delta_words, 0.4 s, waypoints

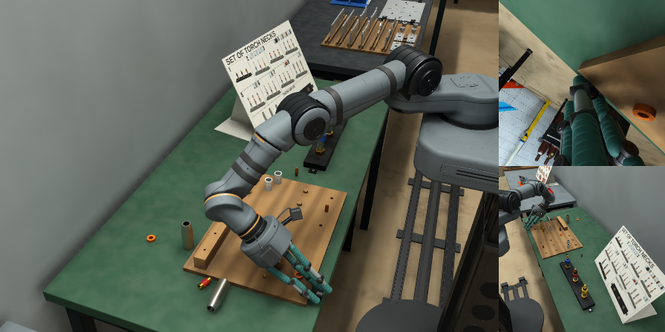R 154 866 749, 70 68 -21, -64 73 25, 26. Base. Camera 892, 0 58 82, 100 0 0

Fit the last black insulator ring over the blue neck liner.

R right 1 up 34 away 1 tipaway 1 cw 1 close 7
